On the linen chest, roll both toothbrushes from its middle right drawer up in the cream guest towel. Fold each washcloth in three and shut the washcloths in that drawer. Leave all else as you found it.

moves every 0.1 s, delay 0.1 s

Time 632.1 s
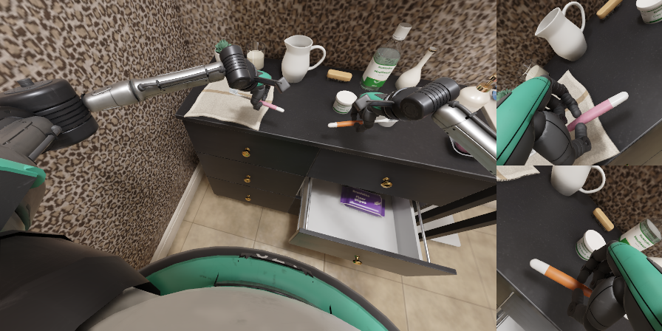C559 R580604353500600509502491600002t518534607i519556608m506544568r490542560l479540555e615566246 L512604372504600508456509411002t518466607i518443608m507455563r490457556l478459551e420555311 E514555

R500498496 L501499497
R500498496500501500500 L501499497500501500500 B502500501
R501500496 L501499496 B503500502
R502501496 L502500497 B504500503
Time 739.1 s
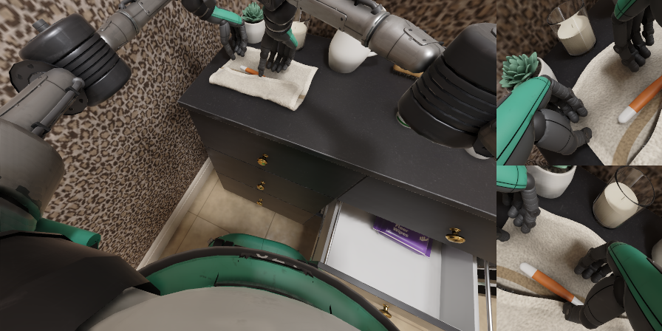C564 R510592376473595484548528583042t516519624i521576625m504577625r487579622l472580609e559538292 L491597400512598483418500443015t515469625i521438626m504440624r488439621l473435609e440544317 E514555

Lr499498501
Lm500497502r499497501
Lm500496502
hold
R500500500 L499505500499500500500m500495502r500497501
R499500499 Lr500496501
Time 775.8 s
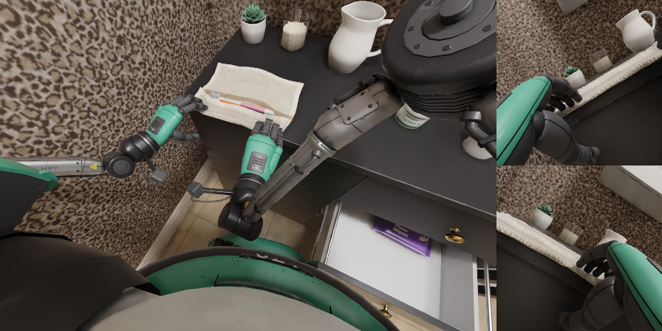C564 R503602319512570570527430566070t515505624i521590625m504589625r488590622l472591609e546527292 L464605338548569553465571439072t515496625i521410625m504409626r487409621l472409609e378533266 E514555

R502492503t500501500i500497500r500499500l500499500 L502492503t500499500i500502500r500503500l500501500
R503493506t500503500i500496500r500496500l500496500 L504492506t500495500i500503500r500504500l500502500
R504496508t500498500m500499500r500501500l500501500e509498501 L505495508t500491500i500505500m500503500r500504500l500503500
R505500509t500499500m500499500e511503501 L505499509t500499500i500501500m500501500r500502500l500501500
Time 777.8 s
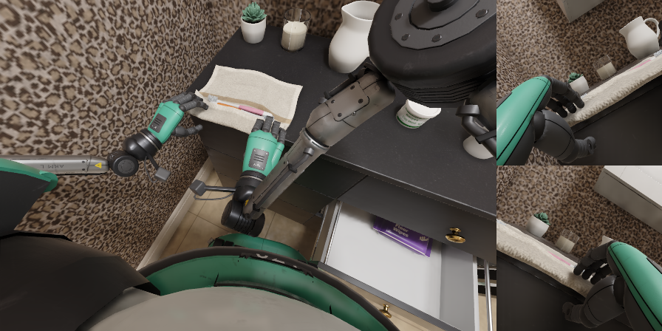C564 R504600321513565575525425561042t515518625i521574625m504576625r488575622l473577609e541523291 L466603340551564557467576444045t515482624i521423625m504422625r487423622l472423609e378535268 E514555

R501497502502500499500t500504500i500496500m500495500r500495500e496496499 L501497502501500499500i500505500m500510500r500505500l500505500
R500496502502500500500t500504500i500496500m500495500r500495500l500495500e497497499 L501497502502500499500t500496500i500506500m500505500r500506500l500505500
R501497502502500500500t500505500i500496500m500495500r500495500l500495500e497498499 L501498502502500499500t500492500i500505500m500506500r500506500l500505500
R501497503t500505500i500496500m500495500r500495500l500495500 L501497502501500499500t500496500i500506500m500506500r500506500l500505500
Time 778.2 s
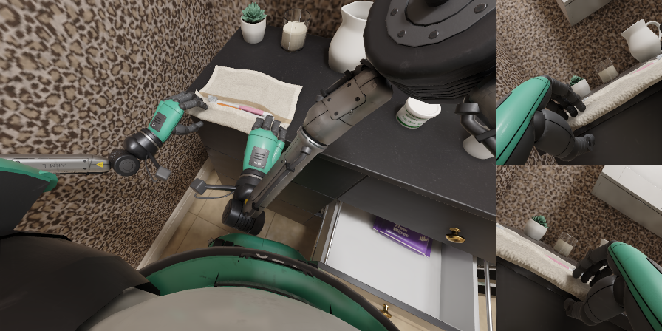C564 R505598322514563577524423559031t515523625i521569625m504570625r488568622l473571609e540522290 L466602341551562559468578445034t515478624i521429626m504429626r487429622l472430609e378535269 E514555

R501497503501500499500t500505500i500496500m500495500r500495500l500495500 L501497502501500499500t500492500i500506500m500506500r500506500l501505500
R501496503501500499500t500506500i500496500m500495500r500495500l500495500 L502497502502500499500t500496500i500506500m500507500r500506500l501505500
R501497502i500496500m500495500r500495500l500495500 L502497502502500499500t499491500i500506500m500506499r500506500l500505500
Rt500505500i500495500m500495500r500495500l500495500 L501497502502500499500t499496500i500506500m500506499r500506500l500505500
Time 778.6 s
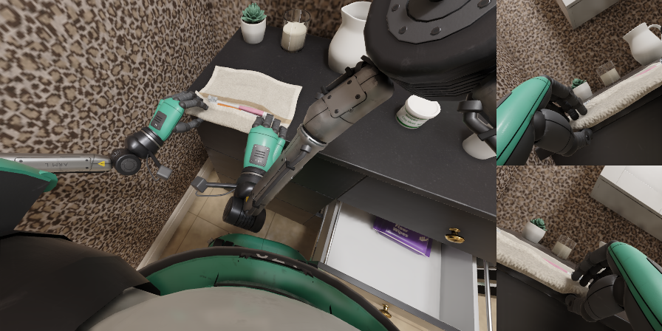C564 R505597324514561578523422558019t515530625i521564625m504564625r488562622l472564609e539521290 L467600342552560560469579447019t516470624i521436626m504436626r487436622l473436609e379536269 E514555

R501499501501500500500t500505500i500495500m500495500r500495500l500495500 Lt500496500i500506500m500506500r500506499l500505500
R501499502t500505500i500495500m500495500r500495500l500495500 L500499500501500499500t500495500i500507500m500505500r500506499l500505500
R500499501501500499500t499506500i500495500m500494500r500495500l500495500 L500499500501500499500i500507500m500506500r500506500l500505500
Rt499502500i500495500m500494500r500494500l500495500 Lt500494500i500508499m500507499r500505500l500505500
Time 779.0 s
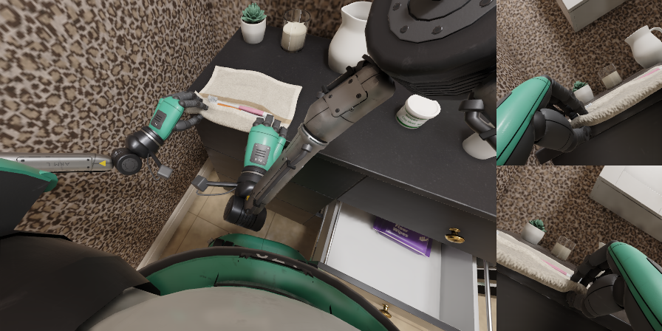C564 R505597324514561578523421557010t516533625i521558626m504558626r488556622l472558609e539521290 L467599343553558561471581449010t515466625i521442627m504441626r487442622l472442609e379536270 E514555

Ri500494500m500494499r500494500l500494500 Lt500493499i500510498m500507499r500506500l500505500
Rt500502499i500494500m500493499r500494499l500494500 Lt501491499i500507498m500508499r500507499l500506500
Ri500493499m500493499r500494499l500495500 Lt501492498i499505498m500503498r500508499
Ri500492498m500493499 Lt502479493i498512496m500507496
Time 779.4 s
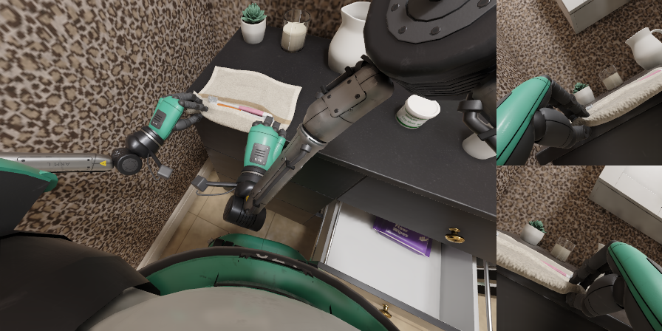C564 R505597324515560579522421556007t515532626i521554627m504553626r487551622l472551610e539521290 L467599343554558562471581449005t515465626i522446627m504445627r487447623l472449610e379536270 E514555

Rt500514496i499493497m501496497 Lt503468487i498518493m501510495r502506497
Rt500516496i499493497 Lt505463483i498522491m501512495r502508496
Rt500517495m501496497
Rt500513497i499493498 Lt504463483r501506497
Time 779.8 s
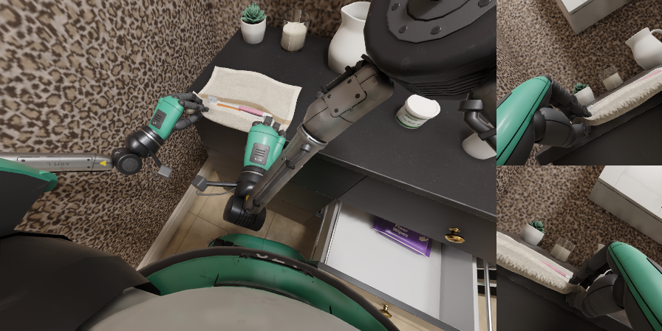C564 R505596324515560579522420556005t516533625i522553626m504553626r487549623l472549609e539521290 L467599343554558562471581450002t514462626i523447627m504445626r487449622l472451609e379536270 E514555

Rm500496499
Rm500496498 Lt506464483
hold
R501501501499500501500t500513496m500495498 Li499522490
R501500500498500501500 L500501500497500501500
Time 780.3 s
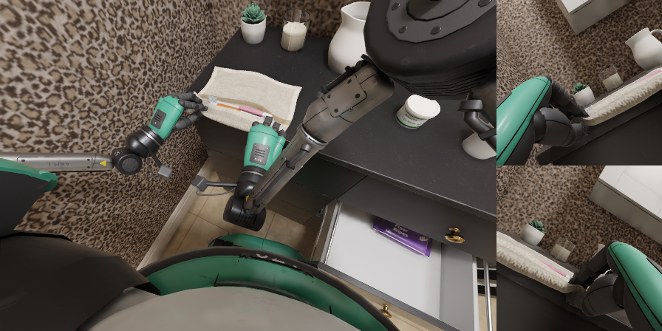C564 R505596324515560579522420556005t515533626i521552626m504553626r487549623l472549609e539521290 L467599343554557562471581450001t513462625i520446627m504445626r487449622l472451609e379536270 E514555

R501498500496500502500e511499502 L500499501495500502500
R501495500494500503500e519497503 L499496501493499503500r501505498
R502493500492500504500e525494503 L500493502492499504500
R502491501491500504500t500514496i499493497e528494502 L500491503491500505500
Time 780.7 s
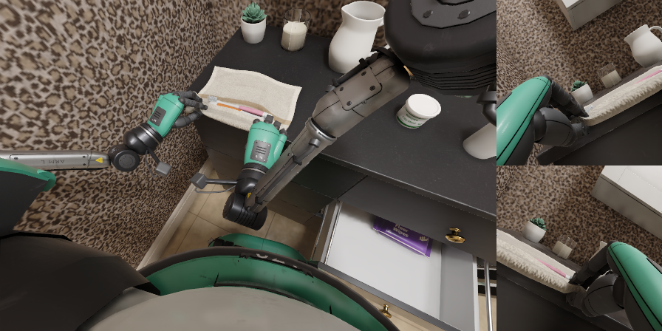C564 R506595324513564575524424560004t515533626i521552626m504552626r487548622l472549609e544519291 L467598343552562559469578446001t513462625i520446627m504446626r487450622l472451609e378534268 E514555

R502491502490500504500t501516496i499492497r500498499e534496502 L500490503490500506500m501511495
R502492502489500505500t501517495i499491497e536499501 L500490503489499506500
R502493502489501506500t501518495m500495498e536502500 L500492503489499505500
R502493503489501506500t501519494i499489496e534505498 L501492505489499505500r500502499
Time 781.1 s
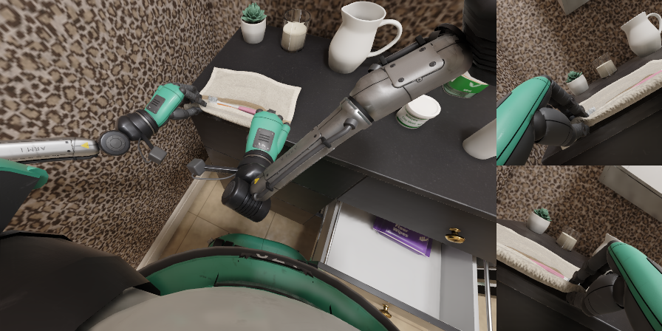C564 R506592325509575566528435570004t516533626i521553626m504552626r487546621l472549609e556518291 L467595344546574549463567435001t513462625i520446626m504446626r488453621l472451609e377531264 E514555

R503494504489500505500t501520493i499489496m501494497e534505497 L501492505489499505500
R504495505489500505500t501522493i499489496m501494497 L501492506489499505500
R504495506489501506500t501523492i498488495m501493497 L502494506489499505500
R504494506490501506500t501524492i498488495r501499500 L502493507490499505500
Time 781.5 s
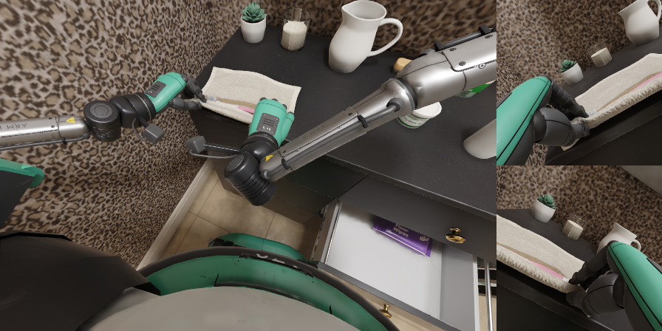C564 R507589326503585553533449579003t516533626i522551626m504552626r487546621l472549609e569519290 L468592345541583537460553425001t513462626i520447626m504447626r488454620l472451609e377529263 E514555

R504496505490501506500t501525491i498487495 L502495507489500505500
R504496505489500505500t502526490m501493496 L502496507489500506500
R504497506489500505500t502527490i498486494r500500499 L502496507489499506500i499521491
R504497507489501506500t502528489i498486494 L502497507489499506500
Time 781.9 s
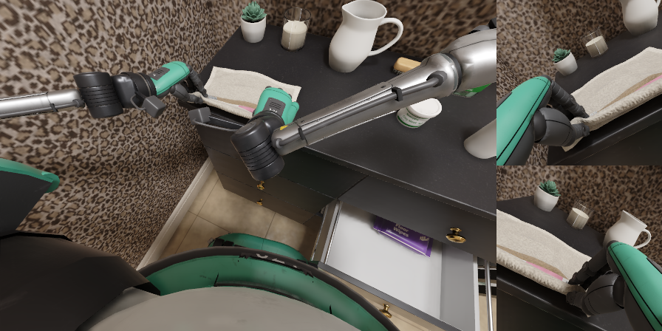C564 R508587328497591540538464585003t516533626i522551626m504551626r488545621l472549609e578517288 L469590347535591524457538418001t513463626i520447626m504447626r488454620l472451609e378529267 E514555

R504498506489501506500t502530488i498485494m500492496e514498494 L502498506489499505500
R504498506489501506500e512498494 L502498506489499505500
R504498506489501506500t502532487i495485493m500491496e512499494 L502497507489499506500
R504498507489501505500t501533486 L503497507489500506500
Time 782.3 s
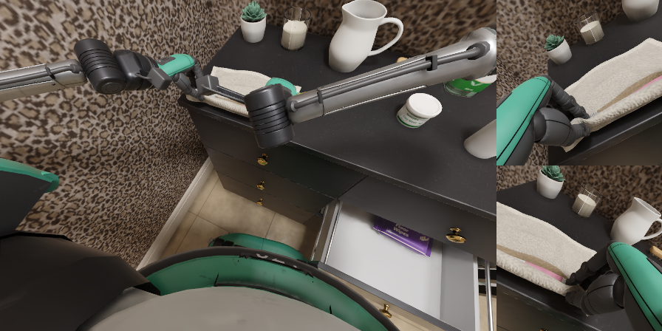C564 R509587330490596526541480589002t517533626i526549625m504551626r488545620l472549609e584517285 L470589349528595510456522413001t513463626i521448626m504447626r488455620l472451609e379532272 E514555

R504499507489501505500t501534485m501491496 L503498507489500505500
R504499507489501506500t501535485i492485494 L503499507489499505500t506462482
R504499507489501506500t501536484i492485493r500499500 L503498507489499505500i498520491
R504499506490500505500t502537483i493483492m501491495 L503499507489499505500
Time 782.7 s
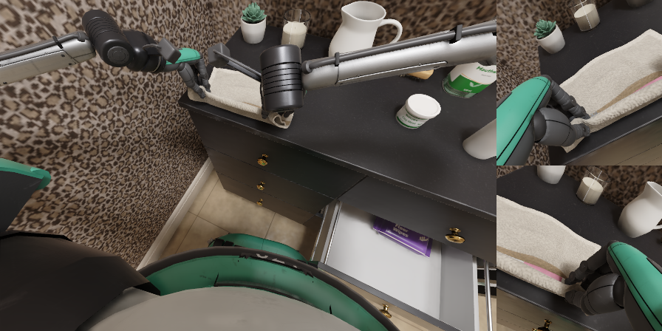C564 R510587333483598511543498590001t517534626i526550626m503549625r488545620l472549609e588518283 L471589351521598495455505411001t513463626i521448626m504447626r488455620l472451609e383536279 E514555

R504499507490500505500i497479491 L503499507489499505500
R504500507489501505500r500499500 L503499507489499506500
R505501507489501505500 L503499508490500506500
R505501507489500505500i498480491 L503500508490500506500
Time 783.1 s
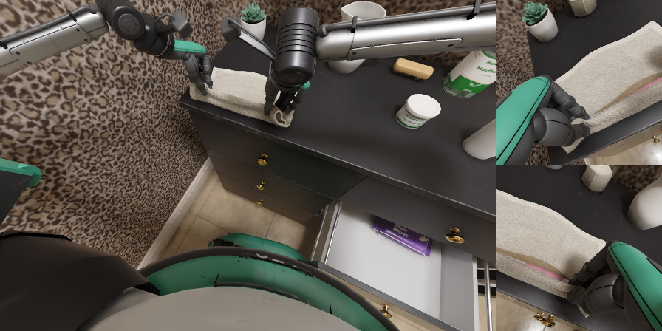C564 R511586335475597496543515589000t515535626i521551626m502549625r488544620l472549609e591520282 L472589354514597479457487411001t513464626i521449626m504448626r488455620l472451609e389540288 E514555

R505501507489500505500e502501499 L503501508490500506500
R504501507489500504500t504537483m503491496e499502501 L503501507490500506500
R504501507489500504500 L503501507490500506500
R504503507489500504500 L503502507490500507500
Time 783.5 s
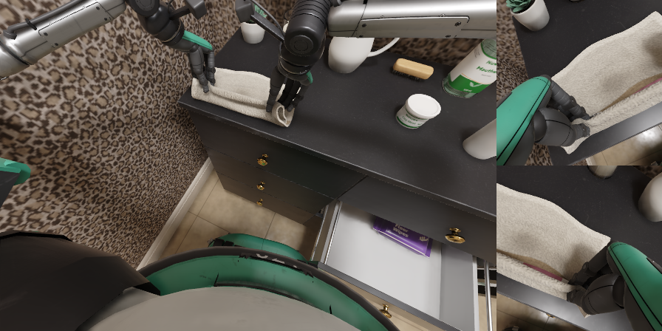C564 R512586337469593481541531586000t516535626i522551626m502549625r488543620l472549609e591521282 L473589356506594466458471414000t513464626i521449626m504448625r488455620l472451609e396542296 E514555

R505503507489500504500i497480490 L503502507490501507500
R504504507489499504500m501490495 L503503507490501506500
R504504506489499504500t503538483 L503503507490500506500
R504504506489500504500 L503503507490500506500
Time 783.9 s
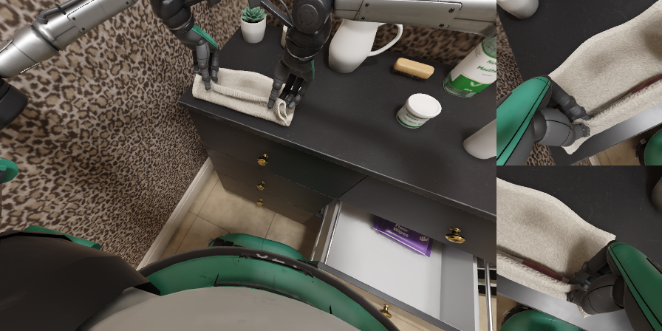C564 R513587340463587466538547579000t516535626i522551626m503549626r488543620l472549609e590525283 L474590358498588452461455420000t513464626i521449626m504448625r488455620l472451609e405543303 E514555

R504504506489500504500i497479490 L503504507490501507500
R504505506489499504500 L503504506490501507500e526496515
R504506505489499504500 L503504506490501506500e525495514
R504506505490500503500 L502504505491501505500
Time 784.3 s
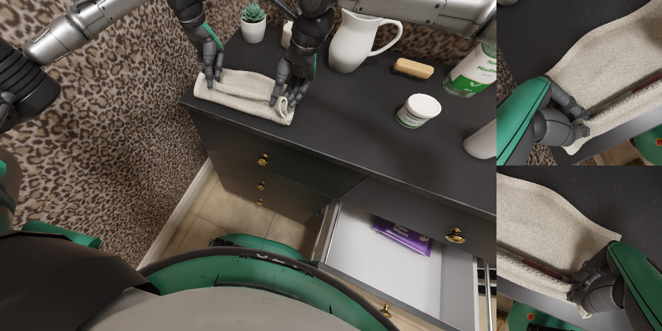C564 R514589342458578453534561571000t516536626i522552626m502548625r488543620l472549609e586529285 L476591361490579440465440428000t513464626i521449626m504448625r488455620l472451609e415543310 E514555

R503506504492500502500 L501505504492500505500
R502503503494500502500 L501503504494500504500
R502503500496499501500 L501502502
L500501500499501501500
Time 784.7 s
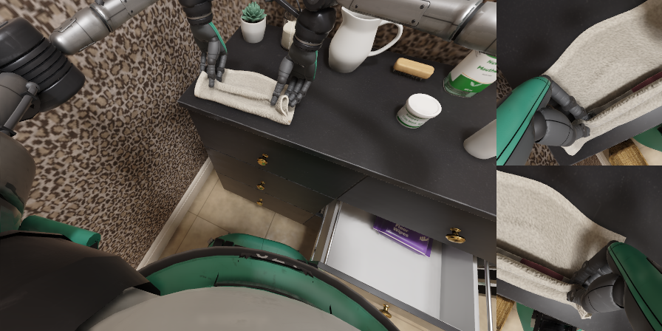C564 R515590344455570444531571563000t516536626i522552626m502548625r488543620l472549609e582532287 L476592362485571431469430435000t513464626i521449626m504448625r488455620l472451609e424542313 E514555

R501500499499500500500
R501500500
hold
hold
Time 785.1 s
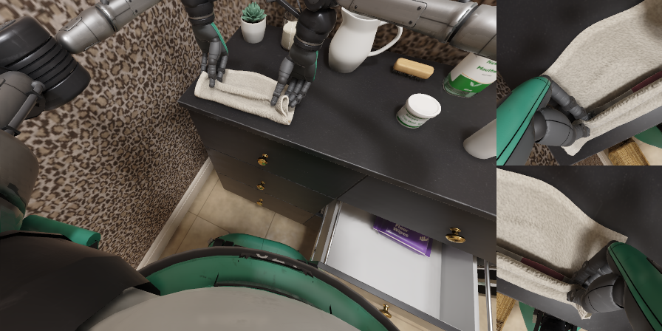C564 R515590344454568443530572562000t516536626i522552626m502548625r488543620l472549609e582533287 L477592362483570430469429436000t513464626i521449626m504448625r488455620l472451609e425542314 E514555

hold
R501501500 L500501502
R502501502 L501501503
R503501504 L502501505
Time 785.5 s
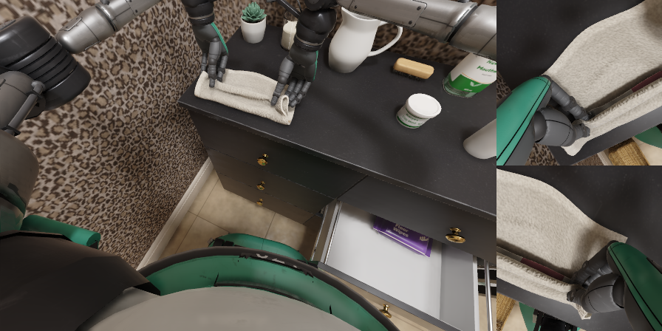C564 R515590344454568443530572562000t516536626i522552626m502548625r488543620l472549609e582533287 L477593363483570431469429436000t513464626i521450626m504448625r488455620l472451609e425542314 E514555

R503500506500500499500 L502501506t506462482
R503501506502500498500t502529488i498485494m502495497r500503500l500502500 L502501506502500499500t505470488i499512495m500506497r500498501l500498500
R503501506504500498500t500517494i499493497m502499498r500506501l500504500 L502501506504500498500t503483495i499505498m500502499r500495501l500496500
R503501505507500497500t499502499i499506500m502508500r499515502l500509500 L502501506506499496500t502499498i499493500m500494500r499487502l500490500
